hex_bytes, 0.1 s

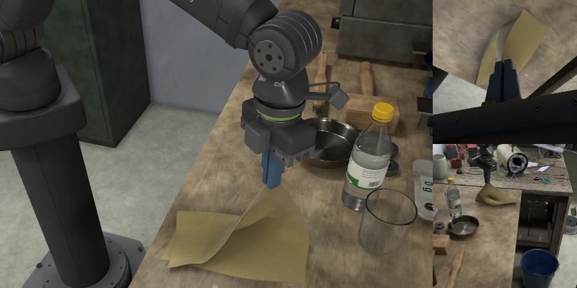R 83 463 490, 0 100 0, 54 0 -84, 2. Camera 608, 0 63 78, 100 1 0

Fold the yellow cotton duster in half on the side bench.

7F08F38A68677FE801F58
